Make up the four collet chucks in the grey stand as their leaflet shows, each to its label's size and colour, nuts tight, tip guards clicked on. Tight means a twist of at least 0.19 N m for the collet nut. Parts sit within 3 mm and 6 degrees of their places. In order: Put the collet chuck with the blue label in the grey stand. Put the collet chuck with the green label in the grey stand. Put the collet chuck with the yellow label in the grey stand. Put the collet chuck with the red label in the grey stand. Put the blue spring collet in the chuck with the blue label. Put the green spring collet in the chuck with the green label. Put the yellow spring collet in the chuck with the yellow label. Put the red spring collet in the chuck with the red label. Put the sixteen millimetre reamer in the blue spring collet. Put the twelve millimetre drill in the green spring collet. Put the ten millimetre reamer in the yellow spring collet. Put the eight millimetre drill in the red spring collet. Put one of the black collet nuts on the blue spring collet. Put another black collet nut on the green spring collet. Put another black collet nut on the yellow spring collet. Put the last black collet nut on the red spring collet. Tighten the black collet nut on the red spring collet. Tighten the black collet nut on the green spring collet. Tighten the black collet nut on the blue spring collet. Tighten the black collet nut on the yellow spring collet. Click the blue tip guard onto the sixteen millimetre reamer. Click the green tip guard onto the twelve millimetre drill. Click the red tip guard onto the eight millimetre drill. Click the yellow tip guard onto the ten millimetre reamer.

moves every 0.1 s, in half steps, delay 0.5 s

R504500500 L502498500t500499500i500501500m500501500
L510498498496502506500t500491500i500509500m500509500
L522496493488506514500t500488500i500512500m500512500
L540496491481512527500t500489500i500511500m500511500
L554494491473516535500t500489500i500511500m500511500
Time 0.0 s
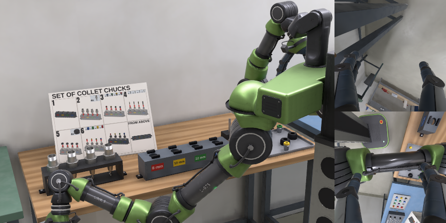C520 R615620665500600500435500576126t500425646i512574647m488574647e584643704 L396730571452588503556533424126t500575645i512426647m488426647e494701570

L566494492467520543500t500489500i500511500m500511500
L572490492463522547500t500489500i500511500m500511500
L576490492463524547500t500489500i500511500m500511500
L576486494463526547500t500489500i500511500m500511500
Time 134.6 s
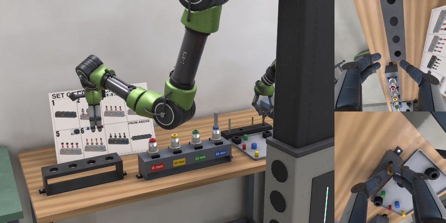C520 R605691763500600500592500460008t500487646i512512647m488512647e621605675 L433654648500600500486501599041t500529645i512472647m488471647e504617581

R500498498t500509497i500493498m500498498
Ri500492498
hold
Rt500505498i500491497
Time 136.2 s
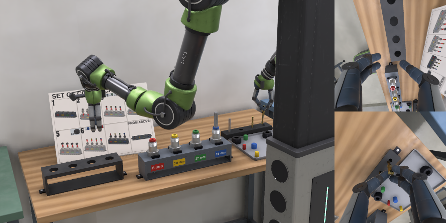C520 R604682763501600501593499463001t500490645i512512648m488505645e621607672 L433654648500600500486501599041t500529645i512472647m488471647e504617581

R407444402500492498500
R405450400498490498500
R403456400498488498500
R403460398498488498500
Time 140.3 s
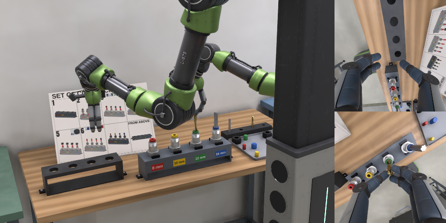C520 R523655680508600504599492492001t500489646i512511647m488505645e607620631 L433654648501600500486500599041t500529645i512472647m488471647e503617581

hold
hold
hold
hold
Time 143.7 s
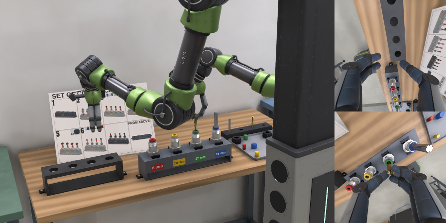C520 R524660679505600500600495493001t500489646i512511647m488505645e609620630 L433654648501600500486500599041t500529645i512472647m488471647e503617581

hold
hold
hold
Rt500504498i500493497
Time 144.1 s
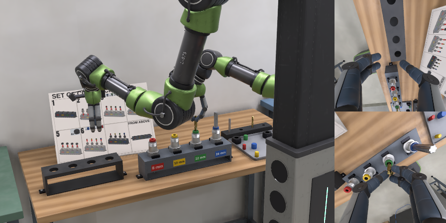C520 R524662679505600500600495493001t500489646i512511647m488505645e609620630 L433654648501600500486500599041t500529645i512472647m488471647e503617581

Rt500501499i500498499
Rt500499500i500501500m500501500
Rt500498500i500502500m500503500
Rt500497500i500503500m500504500
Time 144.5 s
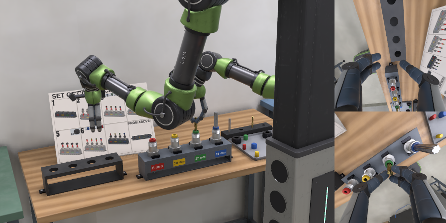C520 R524664680505600500600495493001t500489646i512511647m488505645e609620630 L433654648501600500486500599041t500529645i512472647m488471647e503617581

Rt500495500i500504499m500505500
Rt500493500i500506499m500509501
Rm500509501
Rt500497500i500503500m500507502
Rm500504501
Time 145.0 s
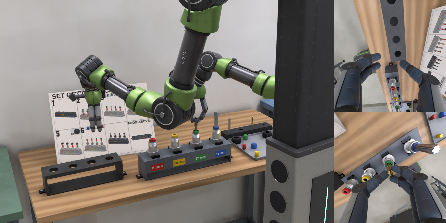C520 R524664680505600500600495493004t500488646i512512648m488505645e609620630 L433654648501600500486500599041t500529645i512472647m488471647e503617581

hold
R502496498
R502492498m500501500
R502474498500498500500
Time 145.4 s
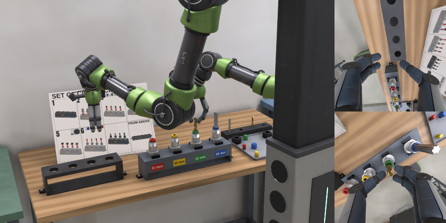C520 R524664680505600500600495493017t500481646i512518647m488514645e609620630 L433654648501600500486500599041t500529645i512472647m488471647e503617581

R504454502500496502500
R514446518500492502500
R527450537500490502500
R546466567498488502500
R558482589498488502500
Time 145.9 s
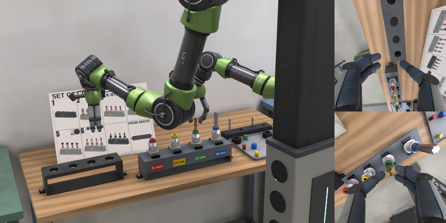C520 R524663679505600500600495493020t500480646i512518647m488517646e609620630 L433654648501600500486500599041t500529645i512472647m488471647e503617581

R569500606498488502500
R573510614500488502500
R577520614500488502500
R577524614502488502500
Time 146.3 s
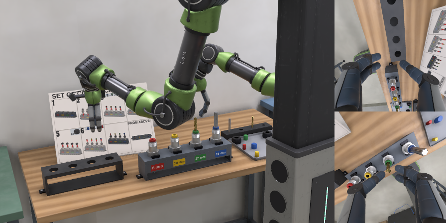C520 R525656682504600501600496496021t500480646i512518647m488518646e608620631 L433654648501600500486500599041t500529645i512472647m488471647e503617581

R575530612500488502500
R575534612500488502500
R573540612500488502500
R573544610502488502500
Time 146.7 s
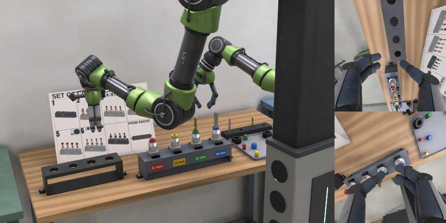C520 R535655697503600500600497503021t500480646i512518647m488518646e608619636 L433654648501600500486500599041t500529645i512472647m488471647e503617581

R569552606502488502500
R567560602500490502500
R560572592500490500500
R554582581
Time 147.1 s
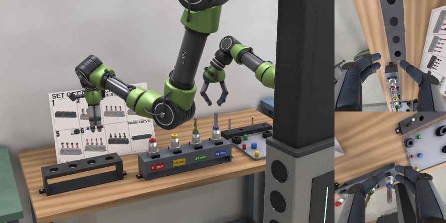C520 R546660716501600499600499510021t500480646i512518647m488518646e607618645 L433654648501600500486500599041t500529645i512472647m488471647e504617581

R539584555502494500500
R525576531502494500500
R512552512
hold
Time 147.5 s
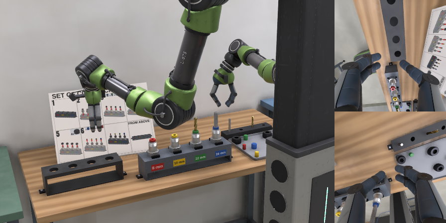C520 R557668734500600499599500516021t500480646i512518647m488518646e607614657 L433654648501600500486500599041t500529645i512472647m488471647e504617581

hold
hold
hold
hold
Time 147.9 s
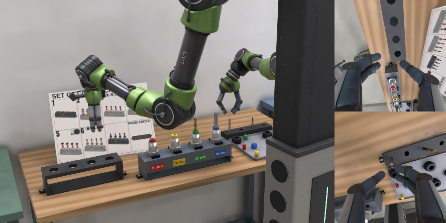C520 R564682745500600499598500520021t500480646i512518647m488518646e607608668 L433654648500600500486501599041t500529645i512472647m488471647e504617581

hold
hold
R498498498
hold
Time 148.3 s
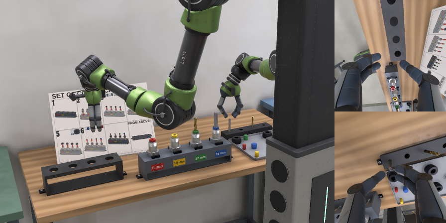C520 R565685746500600500598500521021t500480646i512518647m488518646e607607669 L433654648501600500486500599041t500529645i512472647m488471647e504617581

hold
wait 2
R502512498t500502500i500498500m500499500
R504528498t500505498i500496498m500497499
R504538498t500502500i500498500m500499500
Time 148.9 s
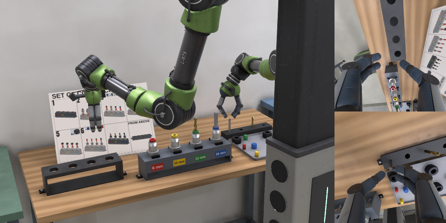C520 R564685746500600500598500521021t500480646i512518647m488518646e606607669 L433654648501600500486501599041t500529645i512472647m488471647e504617581

R504538498t500504499i500497499m500497499
R502526498t500499500i500501500m500500501
Rt500503499i500497499m500497499
Rt500500501i500500501m500501500
Rt500503499i500498499m500498499
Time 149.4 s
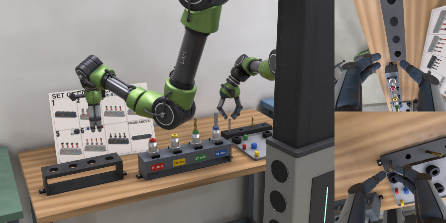C520 R564688746500600500598500521016t500483645i512516646m488517646e606607670 L433654648501600500486500599041t500529645i512472647m488471647e504617581

Rt500498501i500501501m500501501
hold
Rt500503501i500497501m500497501
Rm500495500
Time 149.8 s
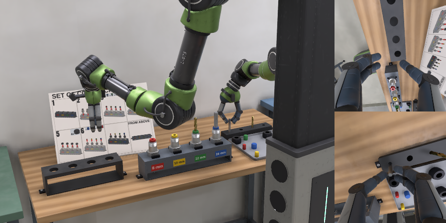C520 R565692746500600500598500521013t500485644i512515646m488515646e606606672 L433654648501600500486501599041t500529645i512472647m488471647e504617581

Rt500505500i500495500m500495500
Rt500505500i500495500m500495500
Rt500505500i500495500m500495500
Rt500500499i500499500m500495500
Rt500502499i500497499m500499500
Rt500505498i500495498m500498499
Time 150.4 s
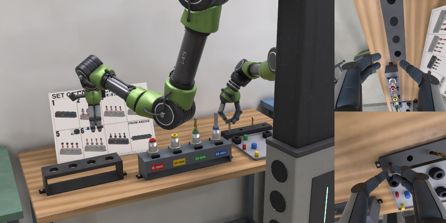C520 R565692746500600500598500521007t500488646i512512647m488512647e606606672 L433654648501600500486501599041t500529645i512472647m488471647e504617581

Rt500508497i500493497m500497498
hold
Ri500492497
hold
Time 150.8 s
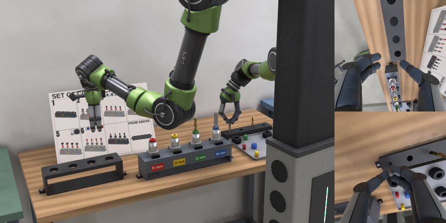C520 R565692746500600500598500521002t500489646i512511648m488507647e606606672 L433654648501600500486500599041t500529645i512472647m488471647e504617581

R502494498t500505498
R502482498502500500500
R502466498
R500452498502498500500
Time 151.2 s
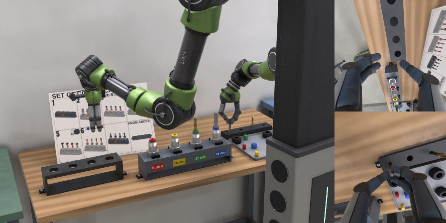C520 R565692746500600500598500521000t500492645i512511647m488504645e606606672 L433654648501600500486501599041t500529645i512472647m488471647e504617581

R498440494502496498500
R488422482
R475406465502496498500
R456400441502496498500
R440404422
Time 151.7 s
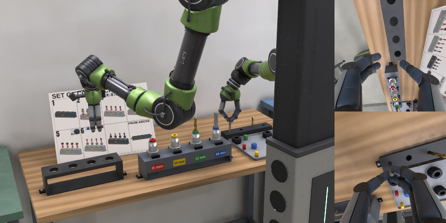C520 R565689746500600500598500521000t500492645i512511647m488504645e606607671 L433654648501600500486501599041t500529645i512472647m488471647e504617581

R426416406
R419426398502500498500
R415436392
R413444390
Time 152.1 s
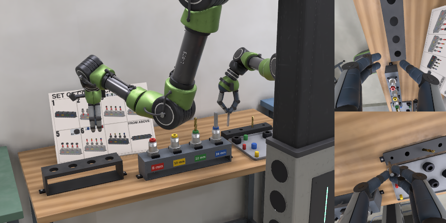C520 R562677743501600502597499524000t500492645i512511647m488504645e607610666 L433654648501600499486501599041t500529645i512472647m488471647e504617581

R411450388
R409454388500500500500
R409460388502500498500
R409464386
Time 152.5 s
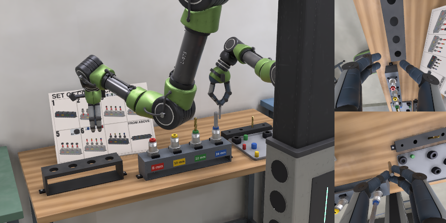C520 R550663728502600503597497525000t500492645i512511647m488504645e605614655 L433654648501600500486501599041t500529645i512472647m488471647e504617581

R409468384
R409472384i500491496
R407476384500500500500
R409484384
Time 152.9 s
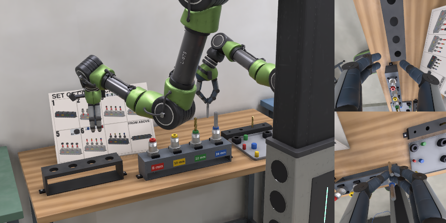C520 R536655711503600504597496524000t500492645i512511647m488504645e603617646 L433654648501600500486501599041t500529645i512472647m488471647e504617581

R413494390
R421508400
R442524423
R463536449
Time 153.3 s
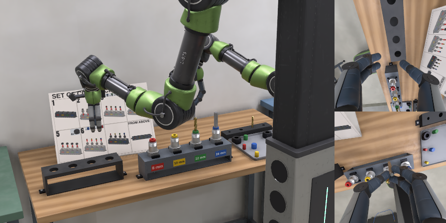C520 R521650692504600505597494524000t500492645i512511647m488504645e600617641 L433654648501600500486501599041t500529645i512472647m488471647e504617581

R483530474
hold
hold
hold
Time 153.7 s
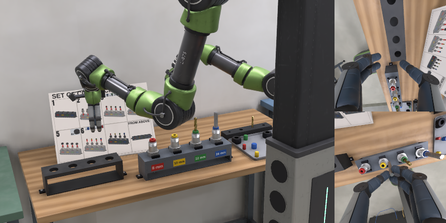C520 R507650675505600505597494524000t500492645i512510647m488504645e595617637 L433654648501600500486501599041t500529645i512472647m488471647e504617581

hold
hold
hold
hold
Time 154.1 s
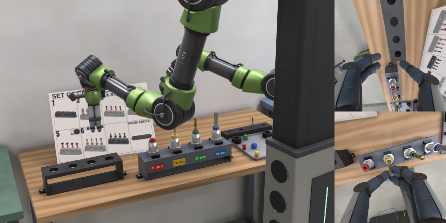C520 R503654670505600505597494524000t500492645i512510647m488504645e594616635 L433654648501600500486500599041t500529645i512472647m488471647e504617581

R504500500
hold
R504498500502500500500
R504498500
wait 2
Rt500504499i500491496
R502500500
R500502500498500498500
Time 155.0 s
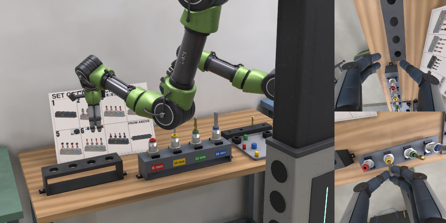C520 R503655670505600505597494524000t500492645i512510647m488504645e594617635 L433654648501600500486500599041t500529645i512472647m488471647e504617581

R500504502
R500504502498500496500
R500506502
R500508500
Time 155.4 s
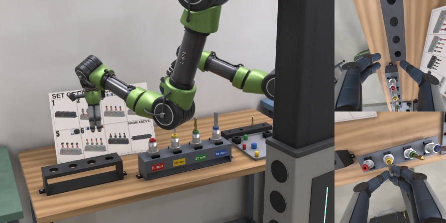C520 R503655670505600506597494524000t500491645i512510647m488504645e594617635 L433654648501600500486500599041t500529645i512472647m488471647e504617581

R502512498
R502512498
R504514500
R504496500
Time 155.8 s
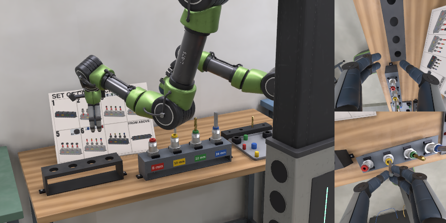C520 R503655671506600505597493524000t500491646i512510647m488504645e593616636 L433654648501600500486500599041t500529645i512472647m488471647e503617581

R504494500
hold
hold
hold
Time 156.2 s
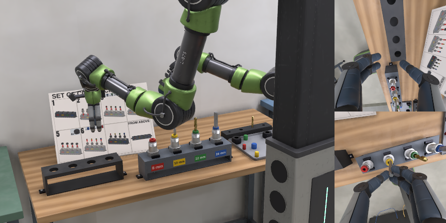C520 R502657671507600505597492524000t500491645i512510647m488504645e593616636 L433654648501600500486500599041t500529645i512472647m488471647e504617581

hold
R504490498
R504484500t500503498i500494498m500501500
R504484500t500502499i500496499m500502501
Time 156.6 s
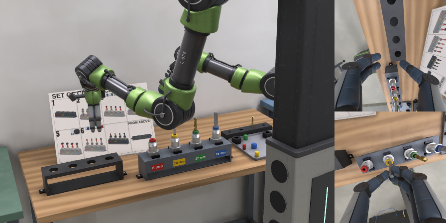C520 R503657671507600505597492524000t500491646i512509646m488504645e592616636 L433654648501600500486501599041t500529645i512472647m488471647e503617581

hold
hold
Rt500503499
hold
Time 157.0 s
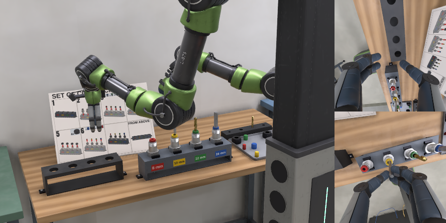C520 R503656671507600505597492524000t500491646i512509646m488504645e593616636 L433654648501600500486500599041t500529645i512472647m488471647e504617581

hold
hold
R502500498
R502502498498500502500
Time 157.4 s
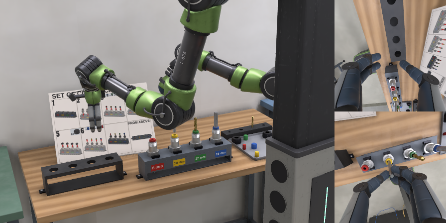C520 R503655671507600505597492524000t500491645i512510647m488506646e592616636 L433654648501600500486500599041t500529645i512472647m488471647e503617581

R502504500
R504506500
R504508500498500502500
R504510500
R504512500
R502514500
R502514498
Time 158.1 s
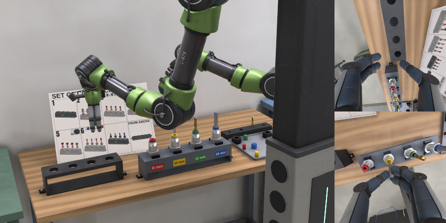C520 R503655671506600504597493524000t500491645i512510647m488506646e592616636 L433654648501600500486500599041t500529645i512472647m488471647e504617581

R502512498
R504512498
R504512500
R504514500
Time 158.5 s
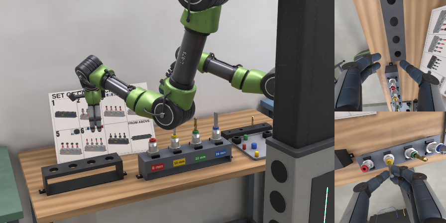C520 R503657671506600503597494524000t500491645i512510647m488506646e593616636 L433654648501600500486500599041t500529645i512472647m488471647e504617581

R502514500
R502514500
R502512498
R504512498
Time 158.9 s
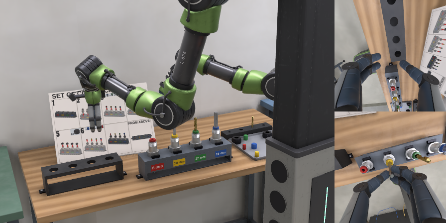C520 R503659671506600503597494525000t500491645i512510647m488506646e593616636 L433654648501600500486500599041t500529645i512472647m488471647e504617581

R504514498
R504514500
R502512500
R502506500
